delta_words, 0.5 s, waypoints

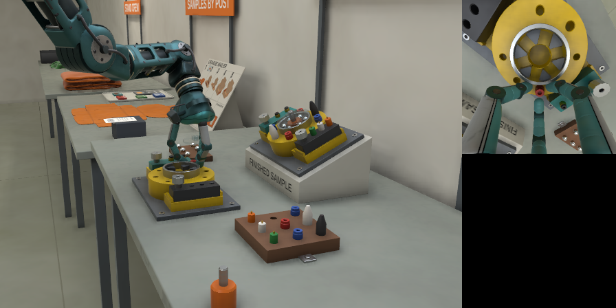R -87 331 1148, 0 100 0, -59 0 81, 28, tips 0 -22 152, 19 11 152, -20 11 153. Base. Camera 400, 0 27 96, 100 0 0

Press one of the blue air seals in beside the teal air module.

R right 15 up 29 near 26 tipaway 0 close 1t500500500i500500500m500500500 B500500500
